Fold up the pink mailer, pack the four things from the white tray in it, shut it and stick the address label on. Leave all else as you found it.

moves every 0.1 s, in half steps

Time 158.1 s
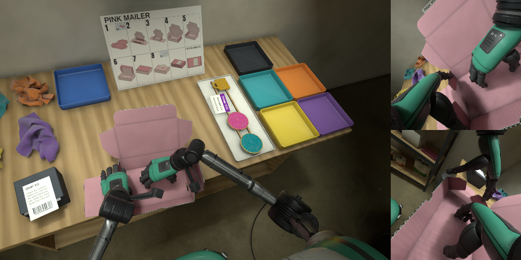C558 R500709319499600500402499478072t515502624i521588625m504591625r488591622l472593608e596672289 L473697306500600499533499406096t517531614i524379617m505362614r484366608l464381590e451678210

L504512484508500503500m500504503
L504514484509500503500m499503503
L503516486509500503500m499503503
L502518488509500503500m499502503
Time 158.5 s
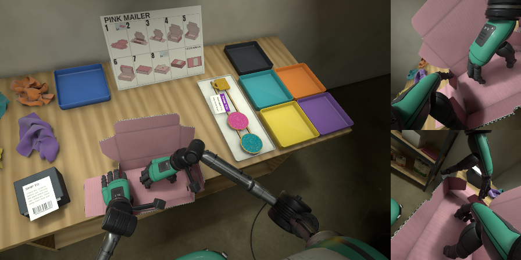C558 R500709319499600500402499478072t515502624i521588625m504591625r488591622l472593608e596672289 L473699303497600506533507406096t517531614i524379617m504363616r484366608l464381590e451678202

L503518491512500502500m499501501
L503520492514500503500m499501500
L502520494513500505500m500501499
L502520494511500504500m501500499
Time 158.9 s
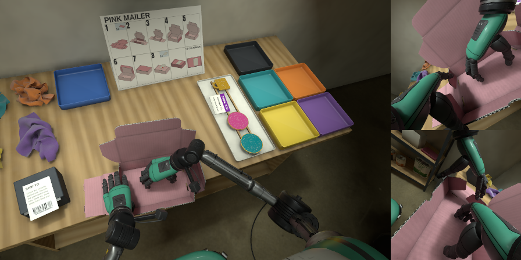C558 R500709319499600500402499478072t515502624i521588625m504591625r488591622l472593608e596672289 L474703301494599516533517407096t517531614i524378617m503362614r484366608l464381590e451678195

L501518496511500504500i500496497m502502500
L499512497m503501501
Lm501500501
hold
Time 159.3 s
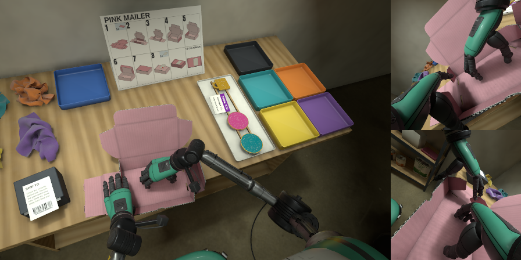C558 R500709319499600500402499478072t515502624i521588625m504591625r488591622l472593608e596672289 L474704301493598520532521408096t517531614i524378616m505362615r484366608l464381590e452678191

Lm499500500
Lm499500500
hold
hold
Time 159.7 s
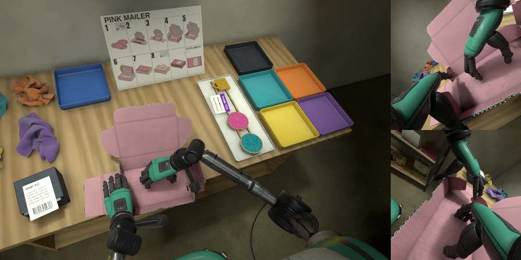C558 R500709319499600500402499478072t515502624i521588625m504591625r488591622l472593608e596672289 L474704301493598520532521408096t517531614i524378616m504362615r484366608l464381590e452678191

hold
L492466510490500492500
L485432518484502486500
L480420520485502477500
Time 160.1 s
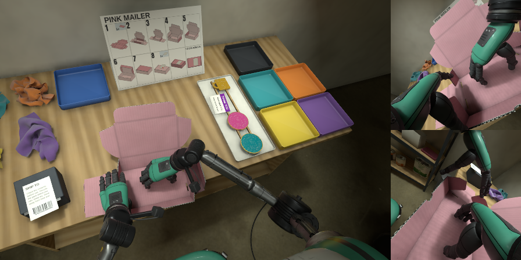C558 R500709319499600500402499478072t515502624i521588625m504591625r488591622l472593608e596672289 L472696303499599513533513406096t517531614i524378616m504362615r484366608l464381590e450678196

L479436518491502471500i500496497
L481458512502502467500
L481476506507502464500
L482488502509502465500
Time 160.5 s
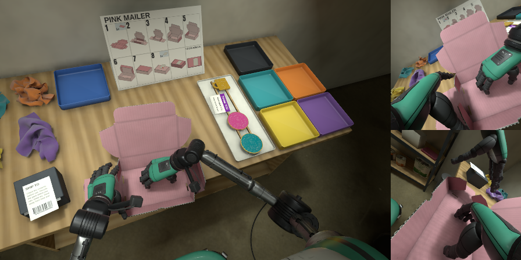C558 R500709319499600500402499478072t515502624i521588625m504591625r488591622l472593608e596672289 L469688304523596514534506406096t517531614i523378616m504362615r484366608l464381590e448676199

L484488503509502465500
L484490503511502464500
L484490503511502464500
L484492503509502463500
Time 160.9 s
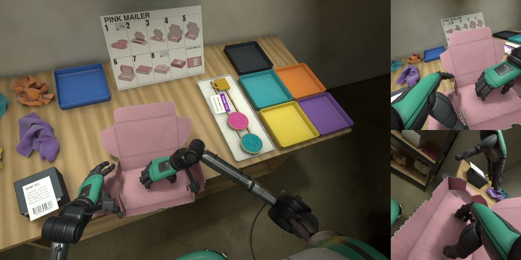C558 R500709319499600500402499478072t515502624i521588625m504591625r488591622l472593608e596672289 L467685305546586520533504406096t517531614i523378616m504362615r484366608l464381590e449676193

L484490503509502463500
L486494503511502466500
L487498501512502466500
L489504500514502467500
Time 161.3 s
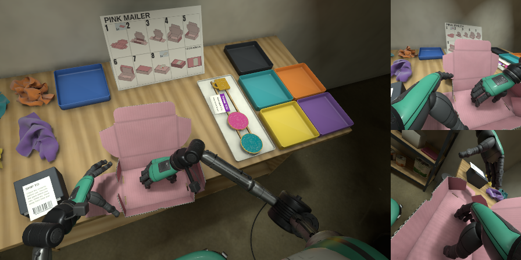C558 R500709319499600500402499478072t515502624i521588625m504591625r488591622l472593608e596672289 L465683305566570526532504405096t517531614i523378616m504362615r484366608l464381590e452678190

L489508500517502466500
L491512501517502466500
L491512501516502468500
L491512501516502468500
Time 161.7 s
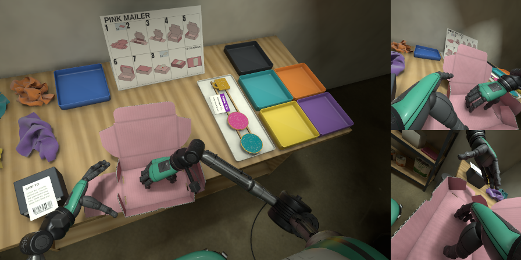C558 R500709319499600500402499478072t515502624i521588625m504591625r488591622l472593608e596672289 L464684305581550532532508406096t517531614i523378616m504362615r484366608l464381590e458680188

L491512501519500466500
L491512501519502466500
L493512502516502468500
L493510502516502468500
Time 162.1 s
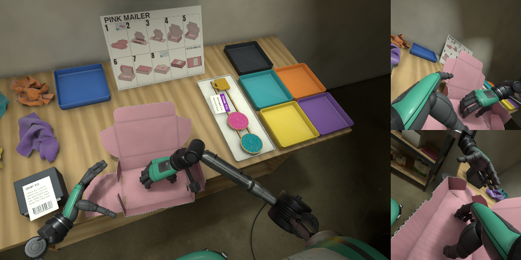C558 R500709319499600500402499478072t515502624i521588625m504591625r488591622l472593608e596672289 L463685305590525535533512406096t517531614i523378616m504362615r484366608l464381590e465684191

L495512502516502469500
L497508501511502481500i501496497
L499504502
hold
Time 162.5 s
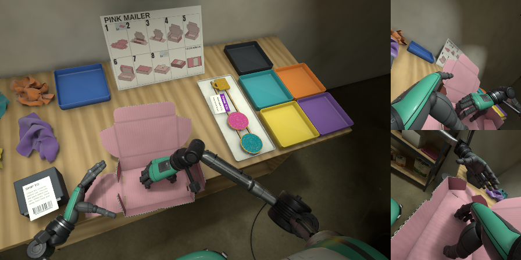C558 R500709319499600500402499478072t515502624i521588625m504591625r488591622l472593608e596672289 L463686305593512536534515407096t517531614i524378616m504362615r484366608l464381590e470686194

hold
Lt500499500i500497498
Lt500496503i500502501m500505503r500508505l501502502
Lt499489506i500509505m501515507r501546513l504522514
Lt498485507i500514507m502524509r504584490l510558511
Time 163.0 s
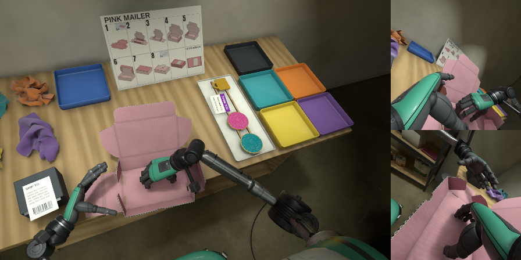C558 R500709319499600500402499478072t515502624i521588625m504591625r488591622l472593608e596672289 L463686305593513536534515407096t517524618i524385620m505373620r485398620l467395601e469686194

Lt498487505i500511505m502522507r505577458l513574481
Lm501516503r505543451l509553457
Ll504520461
Ll500503482
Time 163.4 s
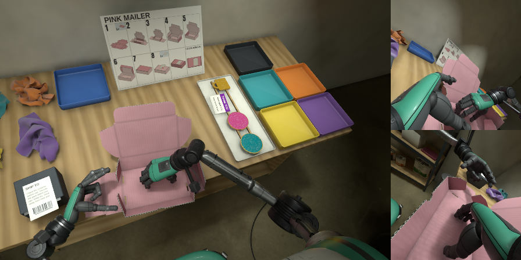C558 R500709319499600500402499478072t515502624i521588625m504591625r488591622l472593608e596672289 L463686305593513536534515407096t515512623i524395624m506393625r490460571l478461563e469686194

Lt501500500r500500494l501500494
L503504503
L513508505500502500500t500501500r500500498
L524512505502502501500t499500500r500500499
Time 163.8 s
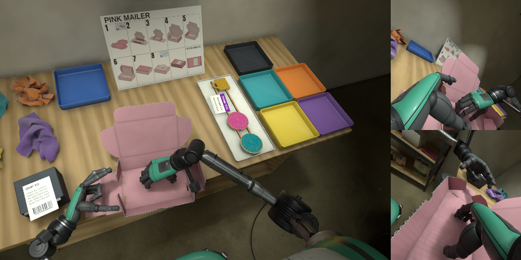C558 R500709319499600500402499478072t515502624i521588625m504591625r488591622l472593608e596672289 L465687305593513535533515407096t516513623i524395624m506393625r490460567l479461559e470686194

L528512504504502501500
L526514503504502501500
L526514505
L524516505
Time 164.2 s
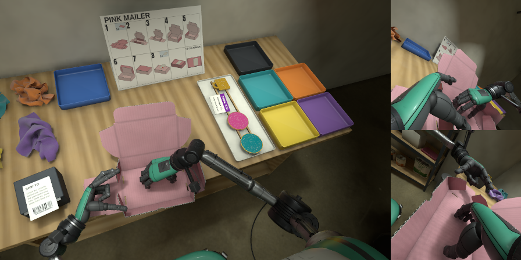C558 R500709319499600500402499478072t515502624i521588625m504591625r488591622l472593608e596672289 L470689306593513534532517407096t515512623i524395624m506393625r490460567l479461559e473687194

L524518505e504500495
L519520507
L511520510496500499500
L505516517492500497500
